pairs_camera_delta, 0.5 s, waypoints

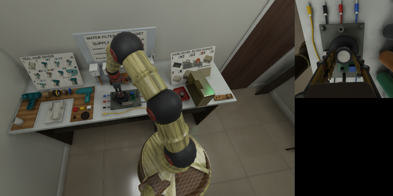R -226 -45 1050, 0 51 86, -15 -85 51, 51. Head -32 59. Camera 990, 0 -51 -86

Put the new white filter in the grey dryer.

position x=+1 y=+3 z=+6 grip=-9
